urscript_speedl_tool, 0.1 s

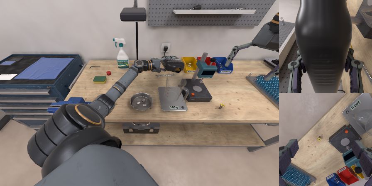R 381 228 319, 0 100 -1, -70 0 71, 106. L 216 381 633, 97 4 23, 1 97 -22, 56. Camera 579, 0 73 69, 100 0 0

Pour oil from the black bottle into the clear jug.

speedl(in_tool([0.000, 0.000, 0.000, 0.00, 0.00, 0.00]), a=5) # right
rq_move(0) # right
speedl(in_tool([0.000, 0.000, 0.000, 0.01, 0.00, 0.04]), a=5) # left
rq_move(143) # left
